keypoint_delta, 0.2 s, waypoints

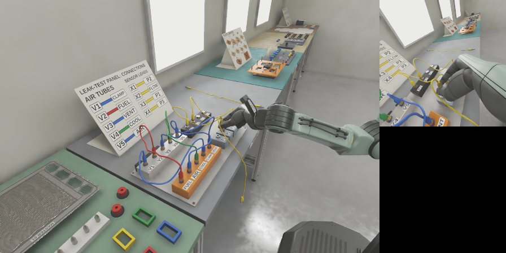R 126 445 702, -71 64 30, 40 1 92, 0, tips 20 41 148, 22 66 150, 8 54 76, -13 52 68. Base. Camera 1410, -1 55 84, 100 2 0

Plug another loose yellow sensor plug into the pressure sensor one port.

R492523503498498498502498506t506526490i505474488m500500500r500500500 B501500500
